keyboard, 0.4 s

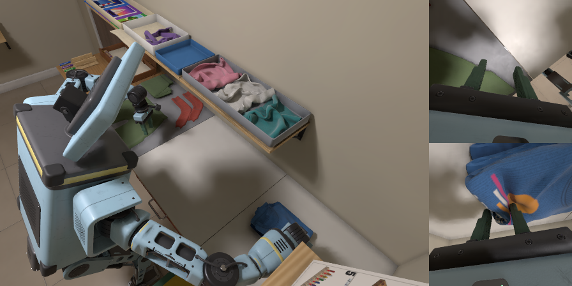R 368 995 362, 35 89 29, -64 0 76, 35. L -321 949 918, 11 98 -13, -27 -10 -96, 50. Base. Camera 1831, 3 75 66, 100 -3 0

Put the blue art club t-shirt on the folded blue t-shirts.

R> d2 r16 s9 z15
